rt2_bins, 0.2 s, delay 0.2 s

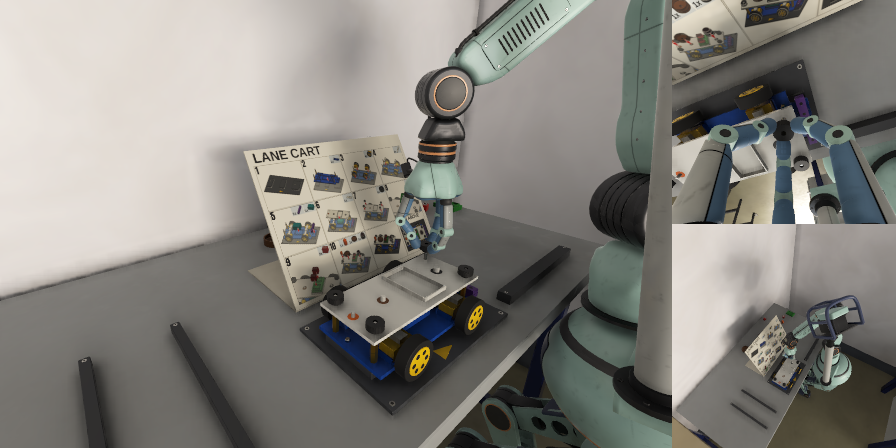R 217 210 110, 0 0 -100, -78 -63 0, 19, tips 0 -18 146, 16 8 147, -15 8 146. Base. Camera -94 687 360, 71 -60 -37, -64 -77 0

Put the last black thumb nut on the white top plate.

0 128 128 125 128 128 128 247 128 128 128 128 129 128 128 128 128 128 128 128
